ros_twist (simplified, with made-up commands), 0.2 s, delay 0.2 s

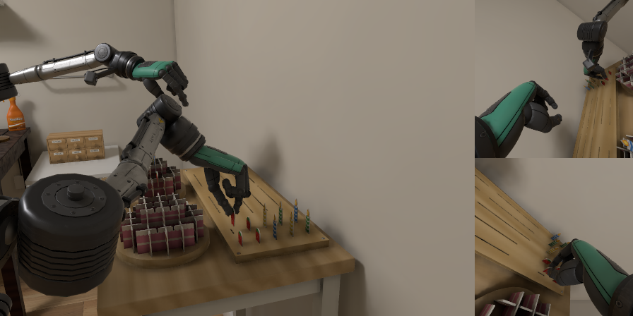R 598 3 48, 9 -14 -99, 99 -6 10, 0, tips 15 42 124, 16 55 125, 6 44 71, -10 40 63, -21 39 57. L 551 255 217, 56 -21 -80, -44 74 -51, 4, tips 15 -33 124, 16 -61 126, 6 -44 74, -10 -40 66, -21 -39 59. Base. Camera 399 -671 355, 29 92 -28, 95 -30 -1

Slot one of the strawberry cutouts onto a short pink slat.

right_twist: {linear: {x: -0.138, y: 0.099, z: 0.153}, angular: {x: 0.01, y: -0.01, z: -0.04}}
right_gripper: {position: 0.000}
right_thumb: {thumb_x: 0.000, thumb_y: 0.000, thumb_z: 0.000}
right_index: {index_x: 0.000, index_y: 0.000, index_z: 0.000}
right_middle: {middle_x: 0.000, middle_y: 0.000, middle_z: -0.009}
right_ring: {ring_x: 0.000, ring_y: 0.000, ring_z: -0.009}
right_little: {little_x: -0.001, little_y: -0.001, little_z: -0.005}
left_twist: {linear: {x: 0.000, y: 0.000, z: 0.000}, angular: {x: 0.00, y: 0.00, z: 0.00}}
left_gripper: {position: 0.005}
left_thumb: {thumb_x: 0.000, thumb_y: 0.000, thumb_z: 0.000}
left_index: {index_x: 0.000, index_y: 0.000, index_z: 0.000}
left_middle: {middle_x: 0.000, middle_y: 0.000, middle_z: 0.000}
left_ring: {ring_x: 0.000, ring_y: 0.000, ring_z: 0.000}
left_little: {little_x: 0.000, little_y: 0.000, little_z: 0.000}
cmd_vel: {linear: {x: 0.000, y: 0.000}, angular: {z: 0.00}}
